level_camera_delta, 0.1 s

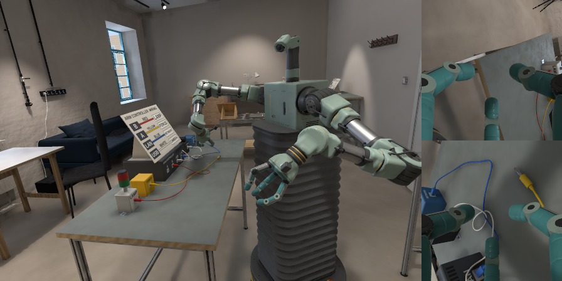R -60 406 1434, 16 64 75, -14 77 -63, 45, tips 0 -30 146, 26 15 147, -26 16 147. L 104 358 653, -78 62 -11, -61 -79 -9, 46, tips 0 31 147, 26 -15 146, -27 -15 146. Base. Camera 546, -2 27 96, 100 9 0

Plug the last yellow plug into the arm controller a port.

R509519505500504500499t500500500i500500500m500500500 L500500500500500500500t500500500i499500500m500500500 B500500500
